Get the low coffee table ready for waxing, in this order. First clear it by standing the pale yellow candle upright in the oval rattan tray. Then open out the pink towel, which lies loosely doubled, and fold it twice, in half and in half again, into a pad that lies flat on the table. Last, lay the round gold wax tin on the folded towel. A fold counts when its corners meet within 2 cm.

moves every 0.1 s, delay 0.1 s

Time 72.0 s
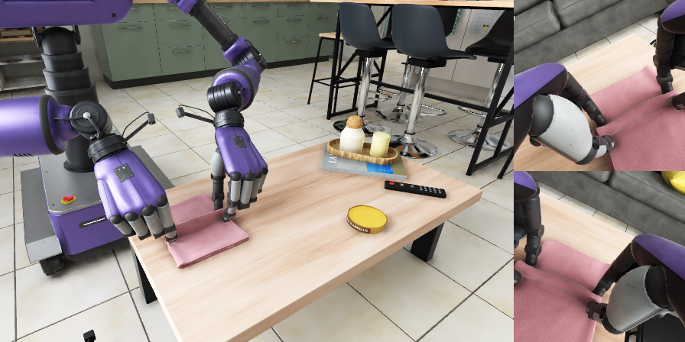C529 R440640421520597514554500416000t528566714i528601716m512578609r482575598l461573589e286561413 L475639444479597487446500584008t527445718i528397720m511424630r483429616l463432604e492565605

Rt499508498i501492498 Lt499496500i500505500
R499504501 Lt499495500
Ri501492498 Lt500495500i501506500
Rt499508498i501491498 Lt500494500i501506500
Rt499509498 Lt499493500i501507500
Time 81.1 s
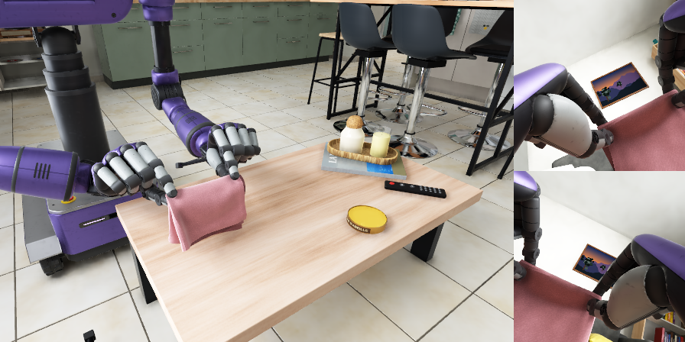C529 R449602406572522434513403481000t528571715i528601719m512578609r482575598l461573589e287570424 L485602429530523407487597520000t528434718i529404721m511421610r482425598l461427589e402598605

hold
hold
hold
hold
hold
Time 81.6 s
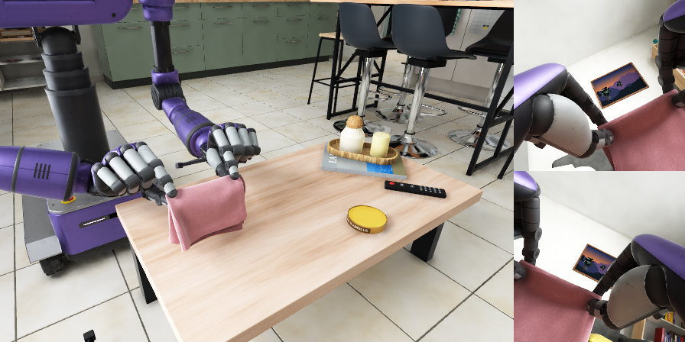C529 R449602406572522434513403481000t528571715i528601719m512578609r482575598l461573589e287570424 L485602429530523407487597520000t528434718i529404721m511421610r482425598l461427589e401598605

hold
hold
hold
hold
hold
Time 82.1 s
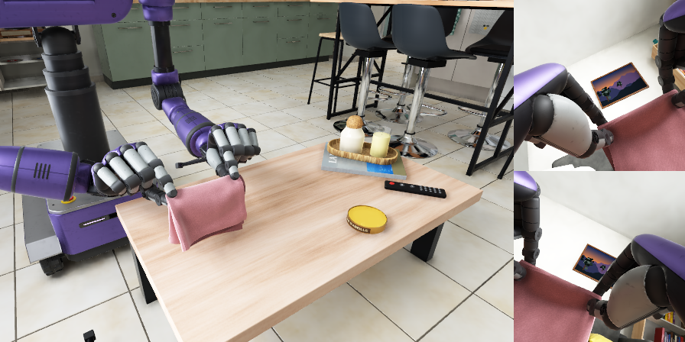C529 R449602406572522434513403481000t528571715i528601719m512578609r482575598l461573589e287570424 L485602429530523407487597520000t528434718i529404721m511421610r482425598l461427589e401598605

hold
hold
hold
hold
hold
